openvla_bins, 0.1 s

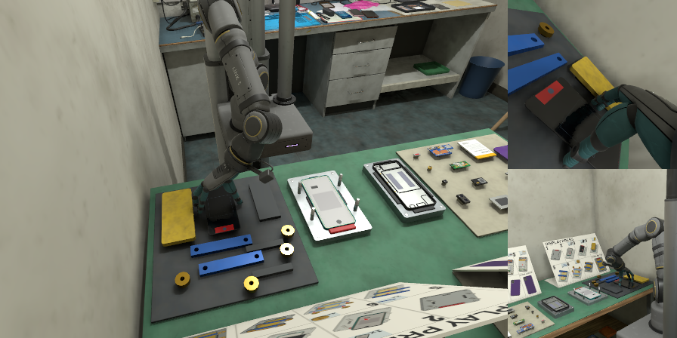R -80 83 688, 2 75 66, -98 16 -15, 81, tips 12 -8 104, 18 87 105, 3 86 105. Base. Camera 1337, -4 -75 -66

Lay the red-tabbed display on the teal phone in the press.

128 128 128 128 128 128 255 128 128 128 128 128 128 128 128 128 128 128 128
